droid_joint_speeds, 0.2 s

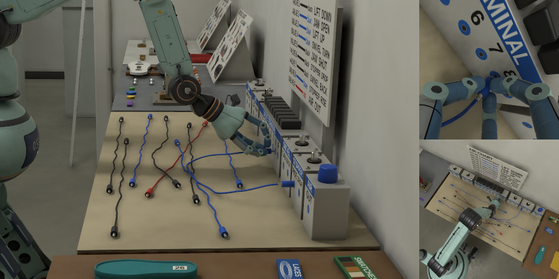R joints 11 49 104 -20 -35 72, 653 -84 841, 81 3 -59, 32 -87 38, 10, tips 0 -14 146, 9 5 144, -13 8 146. Torso joints 280. Base. Camera 401 -1763 1344, 7 96 -28, 100 -6 2

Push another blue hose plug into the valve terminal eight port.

[0.00, 0.02, -0.06, -0.02, 0.04, 0.02, 1.00, 0.000, 0.000, 0.000, 0.000, 0.000, 0.000, 0.000, 0.000, 0.000, 0.000, 0.000, 0.000, 0.00]
